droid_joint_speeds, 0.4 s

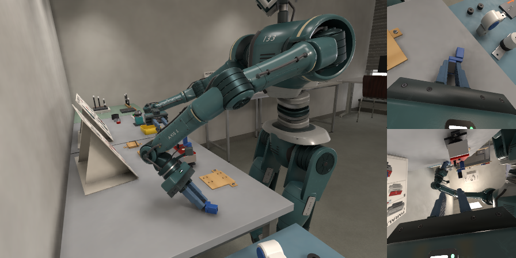R joints 45 43 -51 51 -40 96 73, 477 -241 146, -18 97 -17, -98 -18 -1, 28. L joints 77 9 -128 47 110 -97 0, 436 218 21, -57 41 -71, 59 81 0, 17. Torso joints 474. Base. Camera 584 782 421, -23 -93 -28, -96 26 -7

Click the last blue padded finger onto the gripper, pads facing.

[0.00, 0.00, 0.00, 0.00, 0.00, 0.00, 0.00, 0.75, 0.21, 0.22, 0.26, 0.49, 0.06, 0.20, -0.01, 1.00, 0.000, 0.000, 0.000, 0.000]
